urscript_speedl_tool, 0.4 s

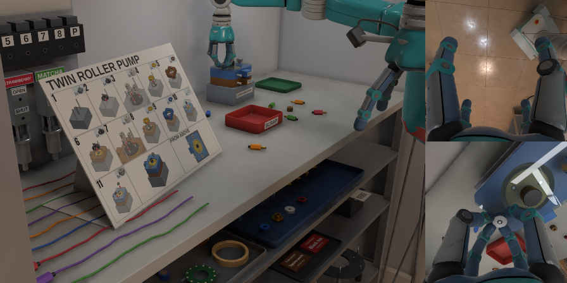R 31 351 1541, 1 100 0, 84 0 -55, 14, tips 0 -12 120, 20 0 123, 0 15 121, -9 0 119. L 273 219 628, 0 100 0, -19 0 98, 126, tips 0 73 123, 73 0 123, 0 -73 123, -73 0 123. Base. Camera 484, 0 37 93, 100 -1 0

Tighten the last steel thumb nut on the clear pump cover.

speedl(in_tool([0.001, -0.001, 0.000, 0.00, 0.00, 0.24]), a=5) # right
rq_move(255) # right
set_thumb([0.000, 0.035, -0.029]) # right
set_index([-0.043, 0.000, -0.058]) # right
set_middle([0.000, -0.038, -0.046]) # right
set_ring([0.038, 0.000, -0.037]) # right
speedl(in_tool([0.000, 0.000, 0.000, 0.00, 0.00, 0.00]), a=5) # left
rq_move(0) # left
set_thumb([0.000, 0.000, 0.000]) # left
set_index([0.000, 0.000, 0.000]) # left
set_middle([0.000, 0.000, 0.000]) # left
set_ring([0.000, 0.000, 0.000]) # left
set_base([0.000, 0.000, 0.000])
